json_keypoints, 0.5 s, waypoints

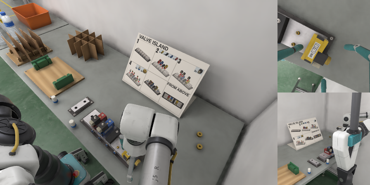R 292 -398 62, 0 0 -100, -5 -100 0, 124, tips 0 -69 200, 59 34 200, -59 34 199. Base. Camera 134 -532 696, 51 42 -75, 65 -76 2
{"arm": {"points": [292.1, -398.5, 181.7, 296.0, -326.2, 62.0, 288.1, -470.2, 61.5], "thumb": [0.0, -68.7, 199.8], "index": [59.2, 33.9, 200.0], "middle": [-59.5, 34.2, 199.3]}, "base": [0.0, 0.0, 0.000]}

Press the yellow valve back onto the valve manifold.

{"arm": {"points": [293.0, -398.9, 176.8, 297.1, -326.3, 57.0, 289.3, -470.7, 56.6], "thumb": [0.0, -68.9, 199.8], "index": [58.6, 34.3, 199.9], "middle": [-59.6, 34.1, 199.2]}, "base": [0.0, -0.1, 0.000]}
